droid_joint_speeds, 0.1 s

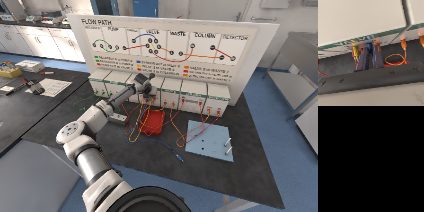R joints -41 81 86 89 -67 -62 -25, 916 -84 118, 51 -23 -83, -42 -91 0, 11. Torso joints 684. Base. Head -11 44. Camera 252 -16 659, 71 -13 -69, -19 -98 0

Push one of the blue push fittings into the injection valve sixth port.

[0.02, -0.01, 0.00, -0.03, 0.00, 0.01, 0.01, 0.78, 0.000, 0.000, 0.000, 0.00, 0.00, 0.00]
